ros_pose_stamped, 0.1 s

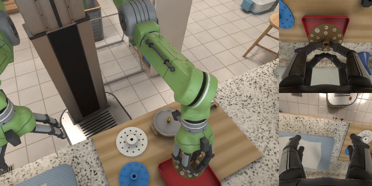R 441 -254 1043, 0 0 -100, 0 100 0, 126, tips 18 -74 147, 18 74 147, -18 74 147, -18 -74 147. L 699 85 969, 36 -7 -93, 18 98 0, 13, tips 19 15 146, 18 -14 146, -18 -5 146, -18 6 145. Camera 759 -141 1531, -50 34 -80, 56 83 1
right_pose: {position: {x: 0.4408, y: -0.2541, z: 1.0429}, orientation: {x: 0.000, y: -1.000, z: 0.001, w: 0.000}}
right_gripper: {position: 0.1261}
right_thumb: {thumb_x: 0.0184, thumb_y: -0.0739, thumb_z: 0.1467}
right_index: {index_x: 0.0184, index_y: 0.0737, index_z: 0.1467}
right_middle: {middle_x: -0.0184, middle_y: 0.0737, middle_z: 0.1467}
right_ring: {ring_x: -0.0184, ring_y: -0.0737, ring_z: 0.1467}
left_pose: {position: {x: 0.6990, y: 0.0849, z: 0.9691}, orientation: {x: 0.086, y: 0.979, z: -0.018, w: 0.183}}
left_gripper: {position: 0.0132}
left_thumb: {thumb_x: 0.0189, thumb_y: 0.0149, thumb_z: 0.1460}
left_index: {index_x: 0.0184, index_y: -0.0143, index_z: 0.1459}
left_middle: {middle_x: -0.0184, middle_y: -0.0048, middle_z: 0.1456}
left_ring: {ring_x: -0.0184, ring_y: 0.0056, ring_z: 0.1453}

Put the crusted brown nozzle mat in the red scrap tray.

right_pose: {position: {x: 0.4411, y: -0.2541, z: 1.0427}, orientation: {x: 0.000, y: -1.000, z: 0.000, w: 0.000}}
right_index: {index_x: 0.0184, index_y: 0.0736, index_z: 0.1467}
right_middle: {middle_x: -0.0184, middle_y: 0.0736, middle_z: 0.1467}
right_ring: {ring_x: -0.0184, ring_y: -0.0736, ring_z: 0.1467}
left_pose: {position: {x: 0.7231, y: 0.0765, z: 0.9490}, orientation: {x: 0.091, y: 0.978, z: -0.017, w: 0.188}}
left_gripper: {position: 0.0000}
left_thumb: {thumb_x: 0.0188, thumb_y: -0.0018, thumb_z: 0.1383}
left_index: {index_x: 0.0184, index_y: 0.0085, index_z: 0.1351}
left_middle: {middle_x: -0.0184, middle_y: 0.0171, middle_z: 0.1327}
left_ring: {ring_x: -0.0184, ring_y: -0.0162, ring_z: 0.1334}
